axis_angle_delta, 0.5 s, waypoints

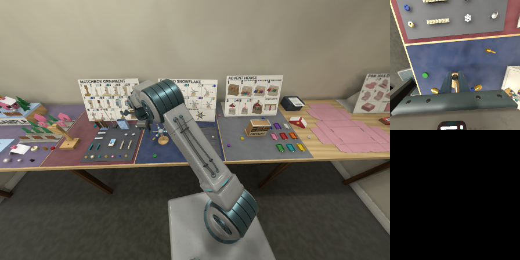R 581 305 103, 1 1 -100, 99 -17 0, 14. Base. Camera 0 134 712, 65 -14 -75, -21 -98 0

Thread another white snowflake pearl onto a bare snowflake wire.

position: -0.3 -2.0 0.0; gripper: 1.2
base: 0.0 0.0 0.0
